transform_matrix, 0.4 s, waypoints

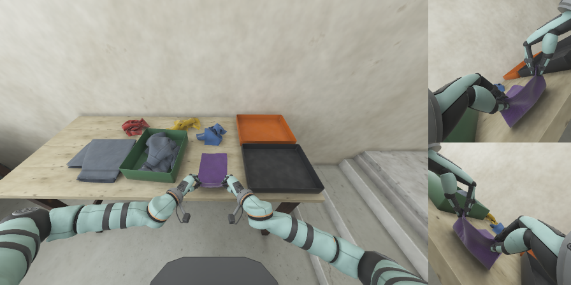R 429 -43 874, 46 37 -81, 79 24 56, 0, tips 12 32 106, 17 44 106, 3 43 106. L 430 67 874, 44 -41 -80, -78 27 -56, 0, tips 13 -32 105, 19 -42 105, 4 -41 106. Base. Head 0 40. Camera 115 0 1429, 72 0 -70, 0 -100 0
right matrix: -0.400 0.795 0.456 0.429 0.899 0.242 0.366 -0.043 0.180 0.557 -0.811 0.874; gripper: 0.000; thumb: 0.012 0.032 0.106; index: 0.017 0.044 0.106; middle: 0.003 0.043 0.106
left matrix: -0.451 -0.779 0.436 0.430 -0.869 0.272 -0.413 0.067 0.203 -0.565 -0.800 0.874; gripper: 0.000; thumb: 0.013 -0.032 0.105; index: 0.019 -0.042 0.105; middle: 0.004 -0.041 0.106
base: 0.000 0.000 0.000
head: 0.000 0.699

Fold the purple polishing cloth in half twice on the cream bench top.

right matrix: -0.366 0.875 0.319 0.462 0.899 0.243 0.365 -0.045 0.242 0.420 -0.875 0.896; thumb: 0.014 0.049 0.100; index: 0.016 0.033 0.102; middle: 0.004 0.037 0.104
left matrix: -0.412 -0.862 0.297 0.464 -0.871 0.276 -0.407 0.065 0.269 -0.426 -0.864 0.895; thumb: 0.014 -0.047 0.100; index: 0.017 -0.032 0.102; middle: 0.004 -0.036 0.103
